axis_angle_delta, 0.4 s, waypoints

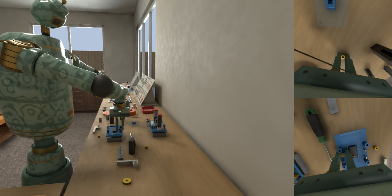R 406 25 842, 0 0 -100, -100 -6 0, 18. L 408 356 799, 1 0 -100, -95 -30 0, 13. Base. Camera 455 -958 1216, 11 97 -20, 99 -11 1

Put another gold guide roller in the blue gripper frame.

right position: 1.2 -1.2 3.7; rotation: 0.97 -0.11 -0.20 0.3; gripper: 2.2
left position: -0.4 -1.2 4.2; rotation: 0.13 0.67 0.73 0.7; gripper: 0.0
base: 0.0 0.0 0.0
